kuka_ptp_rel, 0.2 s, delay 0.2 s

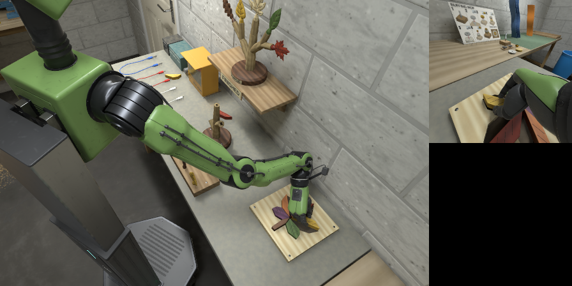R joints 19 39 43 -96 164, 301 -630 47, 0 -46 -89, -100 0 0, 9, tips 15 29 124, 16 62 126, 7 45 63, -10 43 55. Torso joints 870. Base. Camera -234 -550 986, 56 32 -77, 50 -87 0

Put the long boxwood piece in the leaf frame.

PTP_REL {A1 -0.06, A2 -0.11, A3 -0.08, A4 0.26, A5 -0.34}
GRIP(0.0)
